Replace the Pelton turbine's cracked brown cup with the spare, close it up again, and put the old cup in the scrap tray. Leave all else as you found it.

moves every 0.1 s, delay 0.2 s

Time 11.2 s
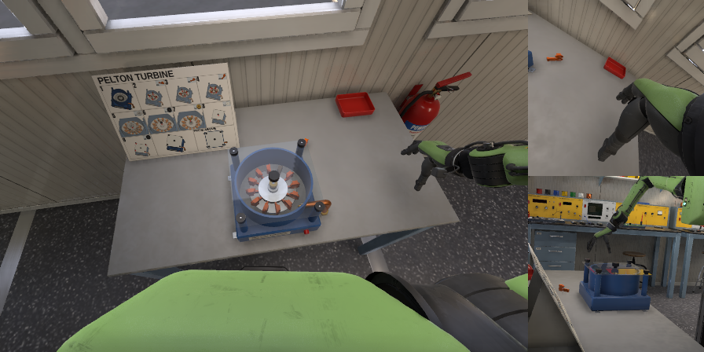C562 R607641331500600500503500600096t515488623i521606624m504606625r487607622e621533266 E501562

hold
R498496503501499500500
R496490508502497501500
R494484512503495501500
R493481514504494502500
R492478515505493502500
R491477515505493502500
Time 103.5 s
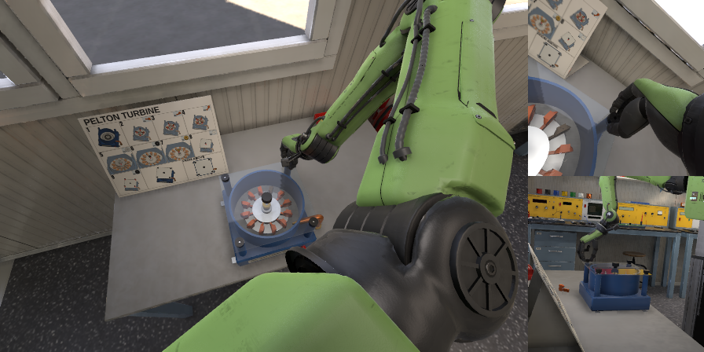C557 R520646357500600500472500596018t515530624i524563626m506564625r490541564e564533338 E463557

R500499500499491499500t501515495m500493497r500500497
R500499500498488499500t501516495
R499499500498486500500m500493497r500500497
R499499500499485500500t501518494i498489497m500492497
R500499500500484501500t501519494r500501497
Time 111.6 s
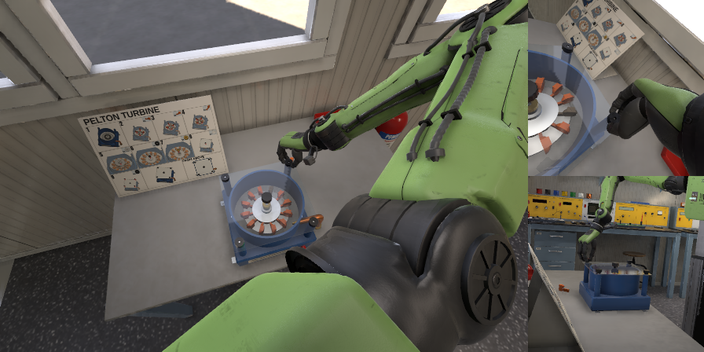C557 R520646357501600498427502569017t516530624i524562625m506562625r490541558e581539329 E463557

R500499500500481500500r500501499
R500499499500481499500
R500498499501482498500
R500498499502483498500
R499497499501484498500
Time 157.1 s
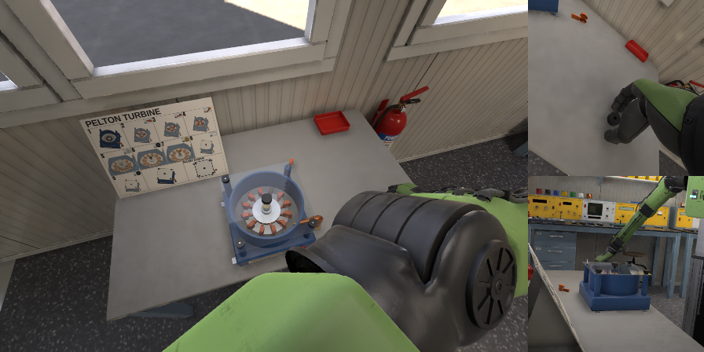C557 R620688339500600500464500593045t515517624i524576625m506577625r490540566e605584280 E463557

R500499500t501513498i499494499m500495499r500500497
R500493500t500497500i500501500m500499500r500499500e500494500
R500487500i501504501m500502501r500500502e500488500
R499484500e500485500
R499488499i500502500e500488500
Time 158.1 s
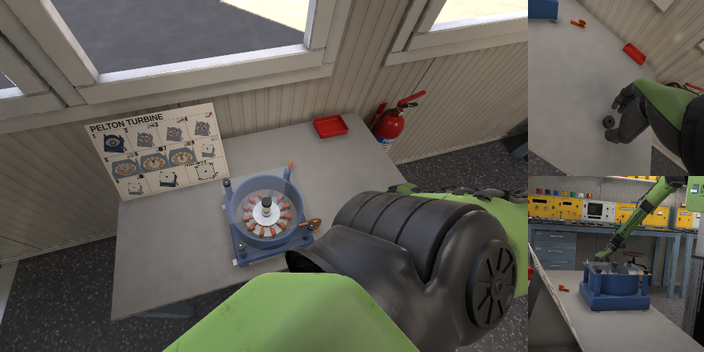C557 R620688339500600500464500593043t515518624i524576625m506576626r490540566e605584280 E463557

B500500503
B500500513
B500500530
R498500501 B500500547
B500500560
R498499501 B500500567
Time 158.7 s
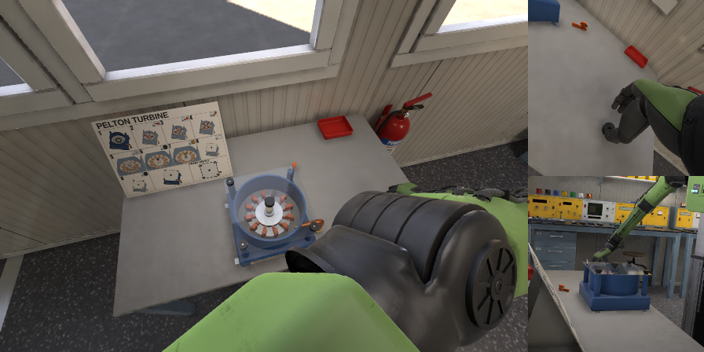C557 R620688339500600500464500593043t515518624i524576625m506576626r490540566e603584283 E463557

B500500568
B500500563
B500500553
B500500539
B500500522
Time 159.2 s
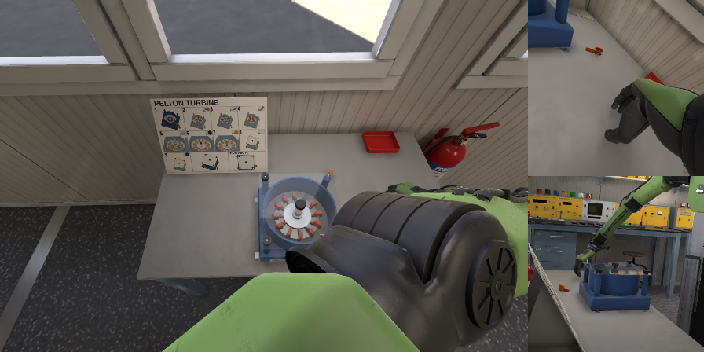C557 R620688339500600499464501593043t515518624i524576625m506576626r490540566e605584281 E463557

R501500499
R502500498
hold
hold
hold
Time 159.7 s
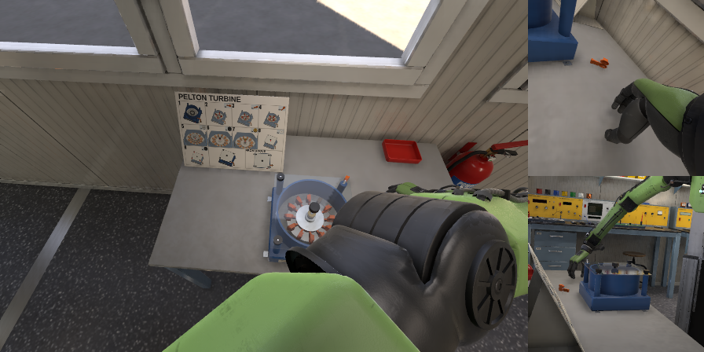C557 R620688339500600499464501593043t515518624i524576625m506576626r490540566e605584281 E463557

R499496505
R498492509499500500500
R495490512
R493490514499500499500
R490490516499500499500
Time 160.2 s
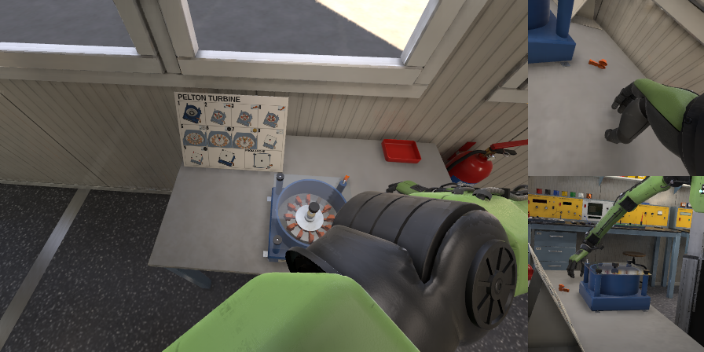C557 R620686341500600499464501593043t515518624i524576625m506576626r490540566e606581283 E463557

R487490517
R485490517499500500500
R484490518
R482489519
R480490519
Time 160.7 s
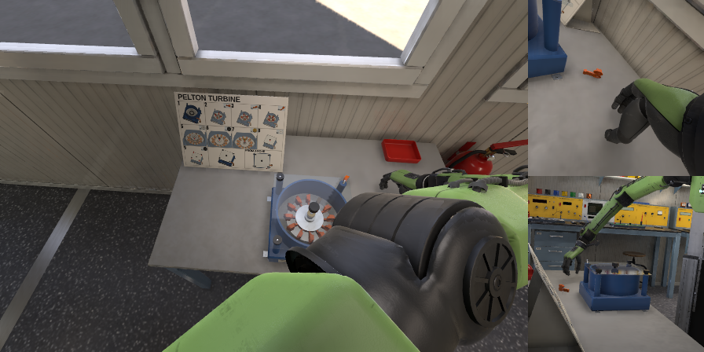C557 R614681350501600497464503593043t515518624i524576625m506576626r490540566e606575289 E463557

R477490519500500500500
R474490518
R473490517500500501500
R472490517500501501500
R471490516
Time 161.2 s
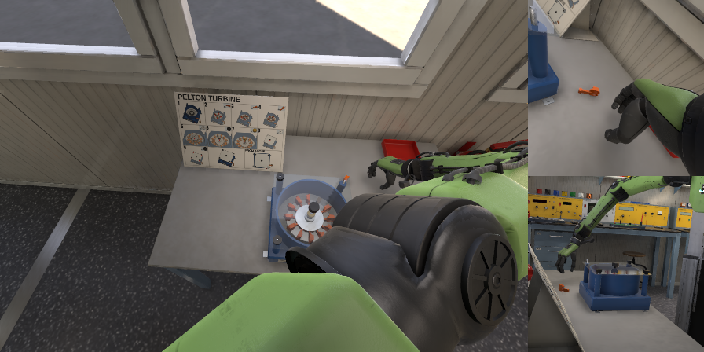C557 R602676360501600496464504593043t515518624i524576625m506576626r490540566e605569297 E463557

R470489515
R468489515501501501500
R466488514
R465488513501501501500
R465487511
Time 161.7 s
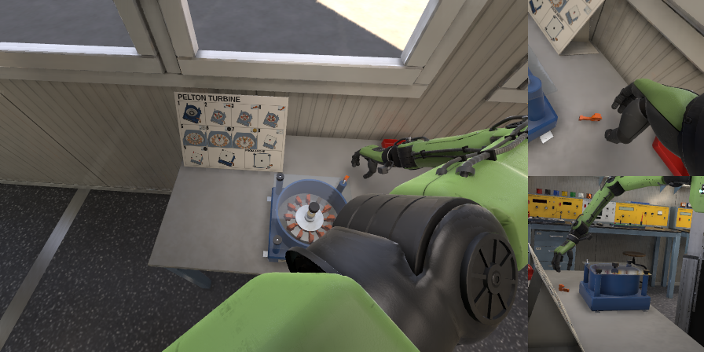C557 R586670368499600497466503594043t515518624i524576625m506576626r490540566e602563304 E463557

R463486510501501501500
R463486508502501501500
R469488506
R483493502
hold
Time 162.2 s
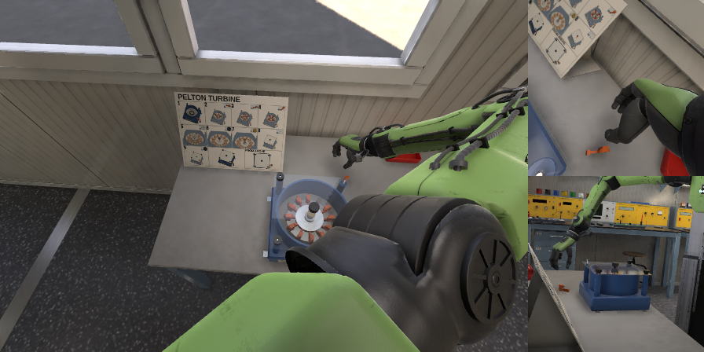C557 R567663374498600499467500595043t515518624i524576625m506576626r490540566e598556312 E463557

hold
hold
R494498499
R488497498499501499500
R483495497
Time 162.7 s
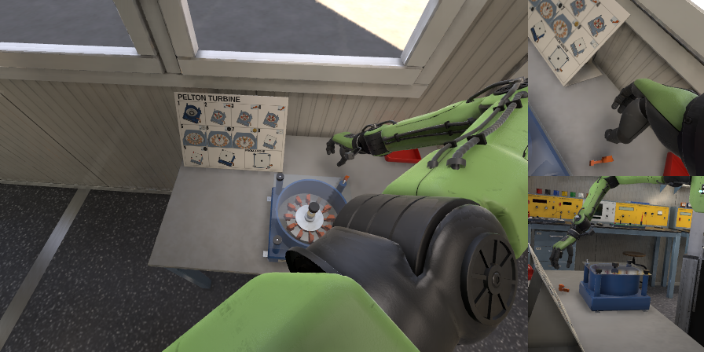C557 R564662374498600499467500595043t515518624i524576625m506576626r490540566e597556313 E463557

R480493498499501499500
R476490498
R472489497501501500500
R470488496
R469487495501501501500
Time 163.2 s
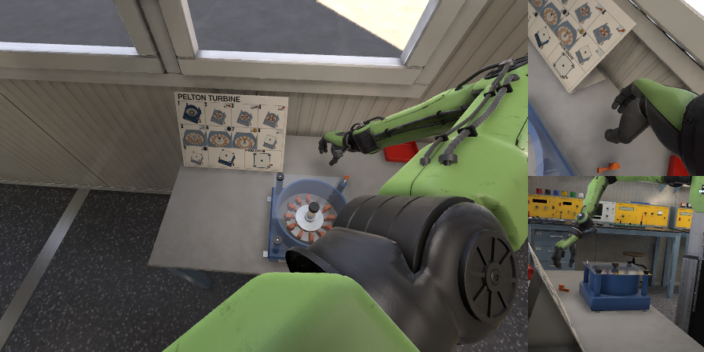C557 R554659373499600498469502595043t515518624i524576625m506576626r490540566e592550320 E463557

R468485494501501502500
R467484492501501502500
R468483490501501502500
R468483489502501502500
R469483488502501502500
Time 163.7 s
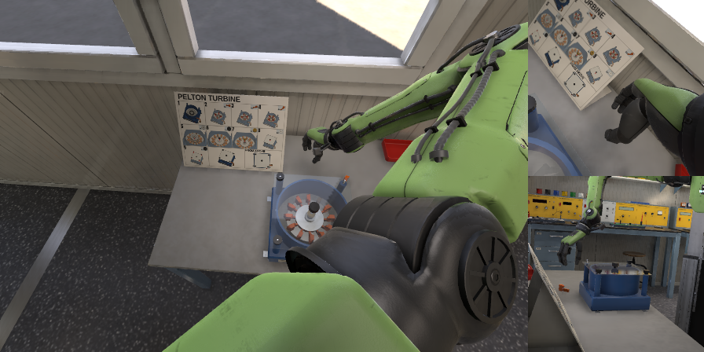C557 R537651370497600501471499596043t515518624i524576625m506576626r490540566e584543327 E463557

R470483487502501502500
R473485484
R476487482501501501500
R479490480
R481493478500500499500
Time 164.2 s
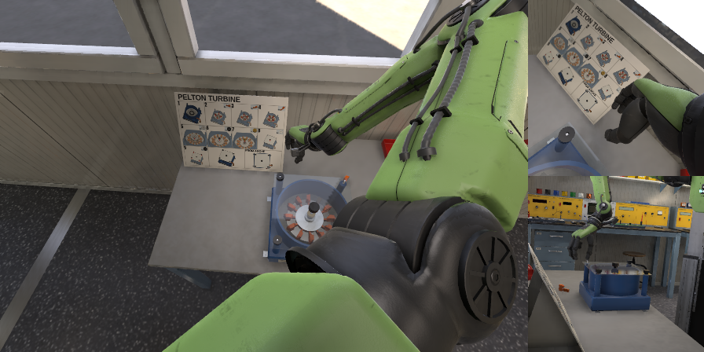C557 R522643363494600504473495596043t515518624i524576625m506576626r490540566e574535333 E463557

R485499477499499498500
R489504479498499497500
R494507482497499498500
R497507485498499498500
R500505491
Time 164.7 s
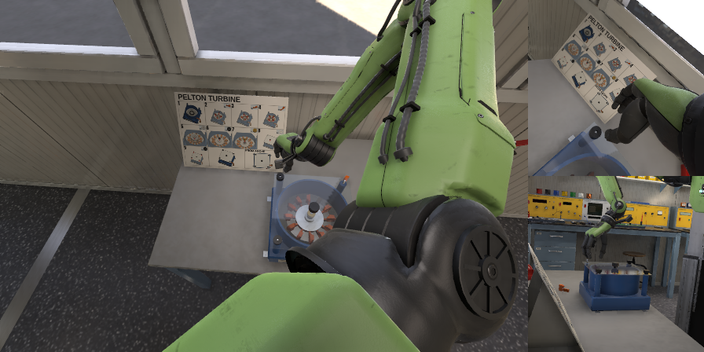C557 R514641353497600503473497596043t515518624i524576625m506576626r490540566e560530339 E463557

hold
R500501500500500500500
hold
R500501500
R500505500e502506499
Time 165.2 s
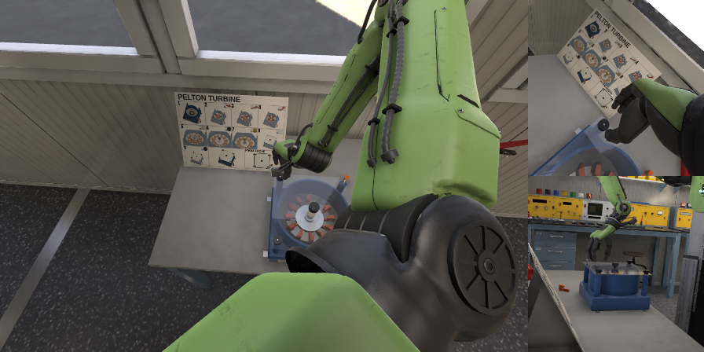C557 R513643349499600501472499596043t515518624i524576625m506576626r490540566e554531341 E463557

R500513500e502514499
R500521499e500520500
R500523500e500523500
R499520500e502520499
R500513500e502513499
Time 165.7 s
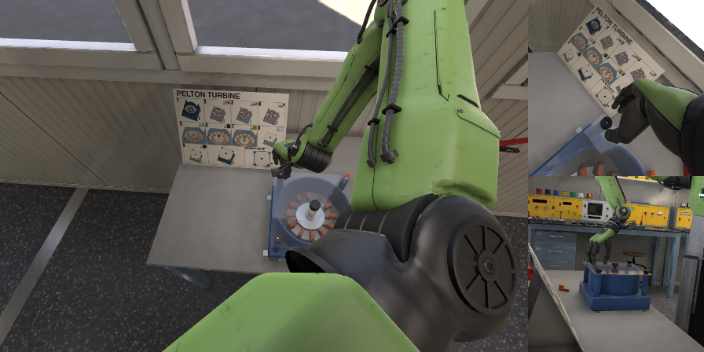C557 R514643349499600501472499596043t515518624i524576625m506576626r490540566e554532341 E463557

R500505499
hold
hold
hold
hold
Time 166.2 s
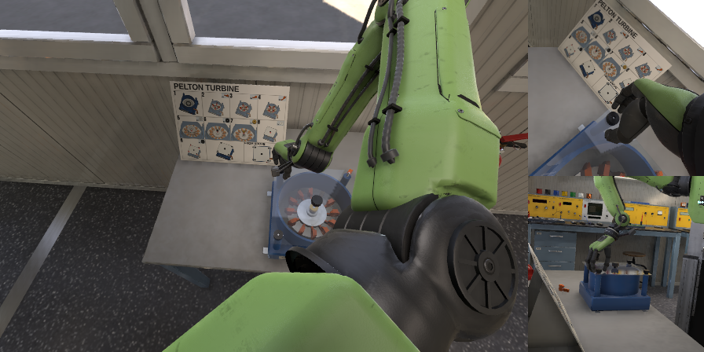C557 R513643349499600501472499596043t515518624i524576625m506576626r490540566e554531341 E463557

Rt500504500i500496500m500495500
R500499500t500505500i500495500
Rt500505500m500494500
Rt500504500i500495500m500494500
Rt500504500i500495500m500494500
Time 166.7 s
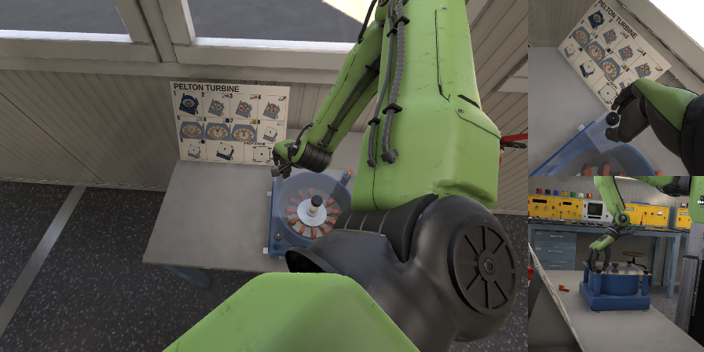C557 R514643349499600501472499596034t515522624i524572625m506571626r490540566e554531341 E463557

Ri500495500m500494500
Rt500504500i500495500m500494500
Rt500504500i500495500m500494500
Rt500504500i500495500m500499499
Rt500504500i500501500m500500499
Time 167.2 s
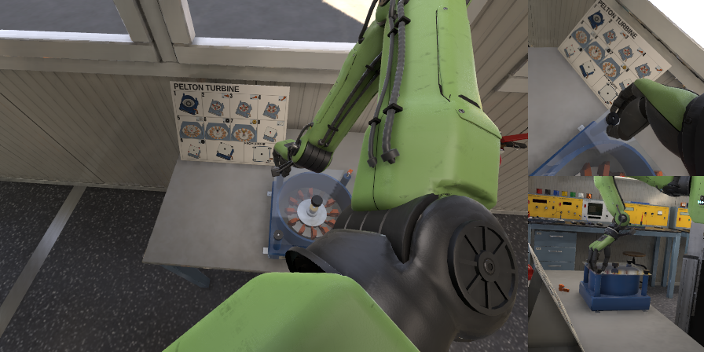C557 R514643349499600501472499596022t515528624i524565626m506563626r490540566e554531341 E463557

Rt500506499i499496499m500495498
Rt501519494i498489497m499488496r500500497
Rt503530488i498482494m499482492
Rt504532486i497481493m499482491r500500497
Rt504533486i497481493m499482492r500500497
R499500499499496499500r500500497
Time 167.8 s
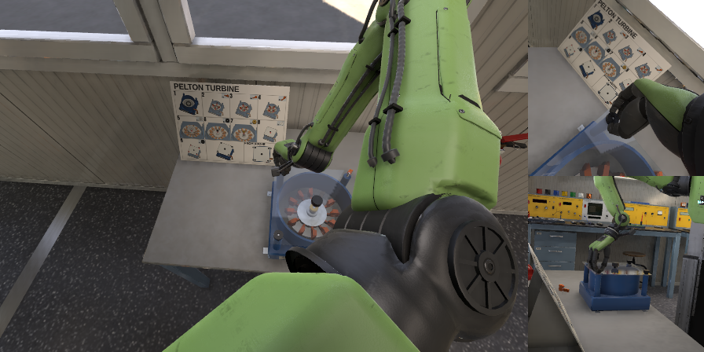C557 R514643349499600501472499596016t515531624i524563626m506560625r490541563e554531341 E463557

R499500500498492498500i497480492r500500497
R499500500497489498500t505533485m502487493r500500497
R499500500497488498500
R499500499497487499500m502488494r500501497
R498499499497485499500
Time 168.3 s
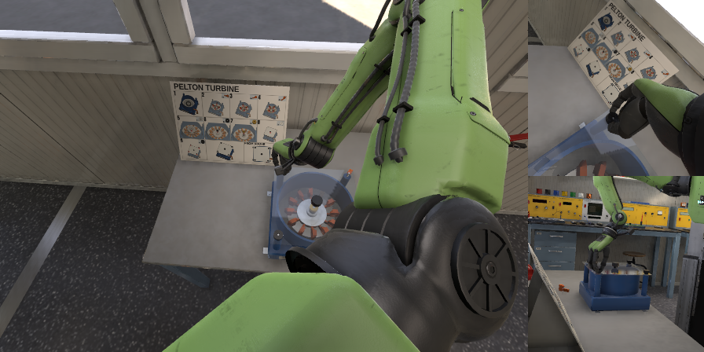C557 R513643349502600497459503591014t515531624i524563625m505557625r490541559e560531339 E463557

R498500498498484500500
R499500498498483501500t504533485r500501499
R499500498499482502500
R499500497500481503500
R499500497502481502500
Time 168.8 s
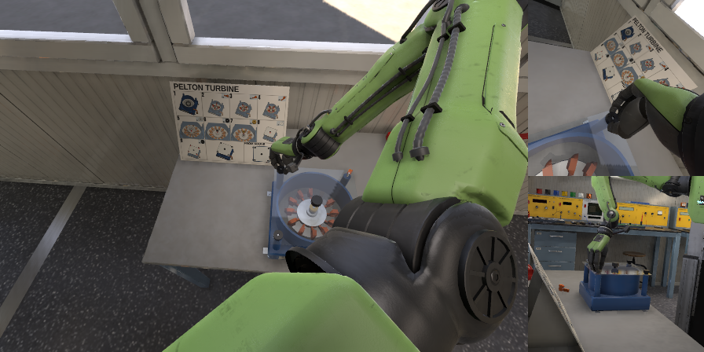C557 R513643349502600496434505575014t515531624i524563625m505557625r490542556e574534333 E463557

R499500496503481502500
R499501496503480501500
R499501496502481501500
R499501497501488500500
R499501497500495500500
